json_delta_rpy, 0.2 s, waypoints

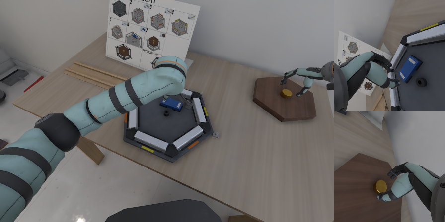R 503 -566 65, 1 0 -100, 95 31 1, 55, tips 13 5 104, 18 73 105, 3 73 105. L 519 -82 85, 19 27 -95, -82 58 0, 41, tips 13 -12 105, 17 -66 105, 3 -67 105. Base. Head -8 46. Camera 143 -15 497, 58 -9 -81, -14 -99 2

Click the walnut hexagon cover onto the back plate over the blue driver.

{"right": {"position": {"x": -0.3, "y": 0.4, "z": -3.2}, "index": {"index_x": 0.0, "index_y": 0.2, "index_z": 0.0}, "middle": {"middle_x": 0.0, "middle_y": -0.6, "middle_z": 0.1}}, "left": {"position": {"x": 4.4, "y": 27.1, "z": 18.9}, "rotation": {"roll": -2.0, "pitch": 2.6, "yaw": -5.8}, "thumb": {"thumb_x": -0.1, "thumb_y": 0.8, "thumb_z": -0.8}, "index": {"index_x": 0.0, "index_y": 0.1, "index_z": 0.0}}}
